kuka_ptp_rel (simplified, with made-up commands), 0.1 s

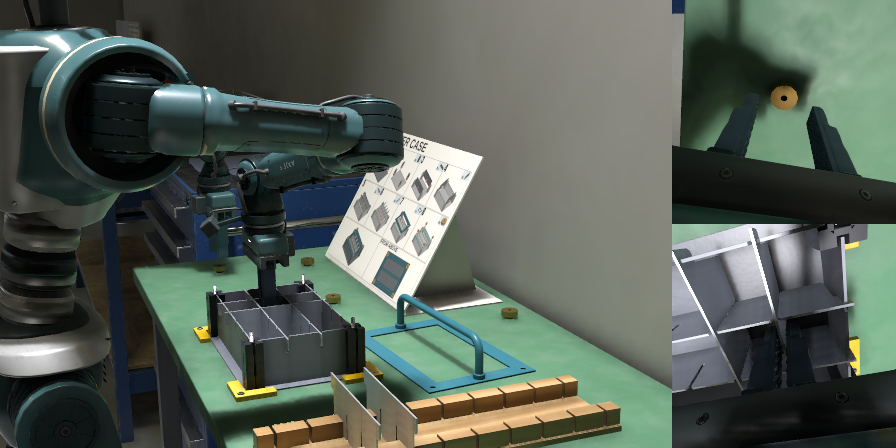R joints 83 11 -109 107 -104 73 -71, 328 16 60, 1 0 -100, 16 99 0, 6. L joints 87 74 -114 97 -94 64 20, 408 430 49, 0 0 -100, -7 -100 0, 46. Torso joints 480. Base. Camera -262 -1315 529, 46 86 -23, 88 -48 -3

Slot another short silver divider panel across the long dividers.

R: GRIP(15.5)
